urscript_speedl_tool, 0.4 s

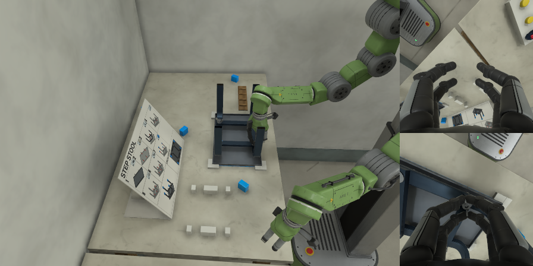R 218 954 890, 0 100 0, 37 0 -93, 0, tips 18 -7 146, 18 5 146, -18 8 146, -18 -5 145. L 207 871 401, -12 99 12, -72 0 -69, 37, tips 18 26 146, 18 -27 146, -18 -26 146, -18 27 146. Base. Camera 1874, -3 71 70, 100 4 0

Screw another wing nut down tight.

speedl(in_tool([-0.001, 0.001, 0.000, 0.00, 0.00, 0.76]), a=5) # right
rq_move(255) # right
set_thumb([0.000, 0.000, 0.000]) # right
set_index([0.000, 0.000, 0.000]) # right
set_middle([0.000, 0.000, 0.000]) # right
set_ring([0.000, -0.002, 0.002]) # right
speedl(in_tool([0.000, 0.000, 0.000, 0.00, 0.00, 0.00]), a=5) # left
rq_move(180) # left
set_thumb([0.000, 0.000, 0.000]) # left
set_index([0.000, 0.000, 0.000]) # left
set_middle([0.000, 0.000, 0.000]) # left
set_ring([0.000, 0.000, 0.000]) # left
set_base([0.000, 0.000, 0.000])
